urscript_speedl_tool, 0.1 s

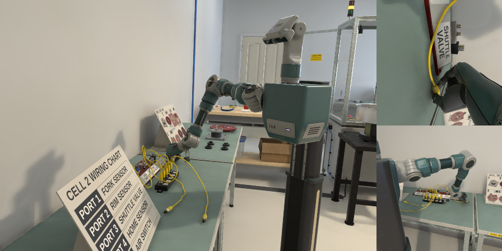R -71 522 1696, 3 71 71, -100 1 4, 2, tips 16 35 123, 16 60 124, 6 44 68, -10 40 60, -21 39 54. Base. Camera 535, 1 18 98, 100 -3 0

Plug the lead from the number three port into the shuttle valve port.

speedl(in_tool([0.000, 0.000, 0.000, 0.00, 0.00, 0.00]), a=5)
rq_move(255)
set_thumb([0.000, 0.021, -0.009])
set_index([-0.004, -0.011, 0.002])
set_middle([0.001, 0.001, -0.017])
set_ring([0.001, 0.009, -0.016])
set_little([0.000, 0.000, 0.000])
set_base([0.000, 0.000, 0.00])
